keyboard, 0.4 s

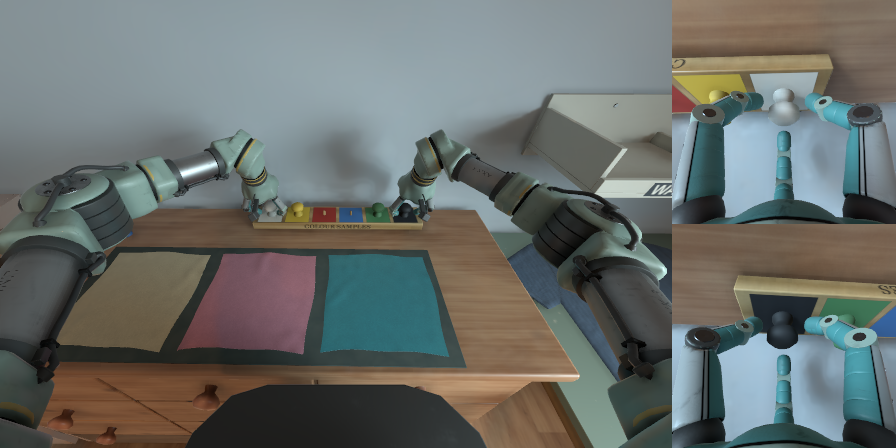R 203 467 604, -2 91 41, -89 -21 40, 52, tips 0 -35 146, 30 17 146, -30 17 146. L -194 468 606, 0 91 41, -88 20 -43, 53, tips 0 34 146, 30 -17 147, -30 -17 147. Base. Head 0 41. Camera 1404, 0 66 75, 100 0 0

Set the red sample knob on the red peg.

R> a1 r35 s15 L> a22 r53 s29 q1 index 1 -1 0
